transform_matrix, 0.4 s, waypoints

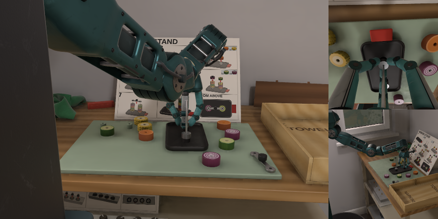R 609 -203 45, 0 0 -100, -55 -84 0, 20, tips 0 -18 152, 16 9 152, -16 9 152. Camera -232 -166 331, 96 3 -28, 3 -100 0
matrix: 0.836 -0.549 -0.002 0.609 -0.549 -0.836 0.002 -0.203 -0.003 -0.001 -1.000 0.045; gripper: 0.020; thumb: 0.000 -0.018 0.152; index: 0.016 0.009 0.152; middle: -0.016 0.009 0.152

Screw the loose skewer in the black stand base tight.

matrix: 0.523 -0.852 -0.001 0.608 -0.852 -0.523 0.004 -0.202 -0.004 -0.001 -1.000 0.046; gripper: 0.005; thumb: 0.000 -0.003 0.144; index: -0.002 -0.002 0.141; middle: 0.001 -0.001 0.142
